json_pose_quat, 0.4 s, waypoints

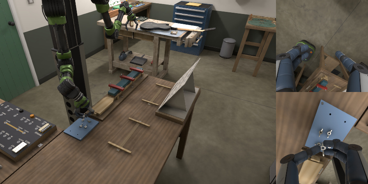R 404 -434 948, 0 -1 -100, -87 -49 0, 4, tips 0 -11 129, 12 10 131, -12 10 131. L 79 700 1148, 0 0 -100, 87 50 0, 71, tips 0 45 145, 12 -43 146, -12 -44 146. Base. Camera 1129 -1088 1787, -39 72 -57, 88 48 2
{"right": {"position": [0.404, -0.434, 0.948], "rotation": [0.004, 0.864, -0.504, 0.002], "gripper": 0.004, "thumb": [0.000, -0.011, 0.129], "index": [0.012, 0.010, 0.131], "middle": [-0.012, 0.010, 0.131]}, "left": {"position": [0.079, 0.700, 1.148], "rotation": [0.002, -0.501, -0.866, -0.001], "gripper": 0.071, "thumb": [0.000, 0.045, 0.145], "index": [0.012, -0.043, 0.146], "middle": [-0.012, -0.044, 0.146]}, "base": [0.000, 0.000, 0.000]}

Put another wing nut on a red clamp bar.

{"right": {"position": [0.423, -0.267, 0.993], "rotation": [-0.001, 0.960, -0.280, 0.002], "gripper": 0.000, "thumb": [0.000, -0.007, 0.127], "index": [0.012, 0.007, 0.129], "middle": [-0.012, 0.006, 0.129]}, "left": {"position": [0.079, 0.700, 1.147], "rotation": [0.002, -0.501, -0.865, 0.000], "thumb": [0.000, 0.046, 0.145], "middle": [-0.012, -0.043, 0.146]}, "base": [0.000, 0.000, -0.001]}
